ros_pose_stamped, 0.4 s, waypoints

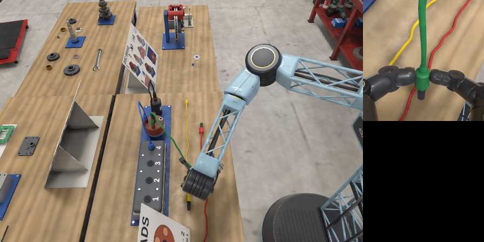R 715 -37 910, 0 -57 -82, -77 -52 36, 16, tips 0 -22 158, 30 98 175, 0 18 160, -30 100 175. Camera 721 516 1928, 6 -64 -77, -100 -6 -3
pose: {position: {x: 0.7151, y: -0.0374, z: 0.9097}, orientation: {x: 0.864, y: -0.408, z: 0.126, w: 0.269}}
gripper: {position: 0.0164}
thumb: {thumb_x: 0.0000, thumb_y: -0.0219, thumb_z: 0.1577}
index: {index_x: 0.0303, index_y: 0.0984, index_z: 0.1752}
middle: {middle_x: 0.0000, middle_y: 0.0178, middle_z: 0.1595}
ring: {ring_x: -0.0303, ring_y: 0.0996, ring_z: 0.1746}

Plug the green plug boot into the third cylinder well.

pose: {position: {x: 0.7208, y: -0.0409, z: 0.9384}, orientation: {x: 0.863, y: -0.408, z: 0.126, w: 0.269}}
gripper: {position: 0.0018}
thumb: {thumb_x: 0.0000, thumb_y: -0.0180, thumb_z: 0.1558}
index: {index_x: 0.0303, index_y: 0.0985, index_z: 0.1751}
middle: {middle_x: 0.0000, middle_y: 0.0110, middle_z: 0.1565}
ring: {ring_x: -0.0303, ring_y: 0.0992, ring_z: 0.1748}
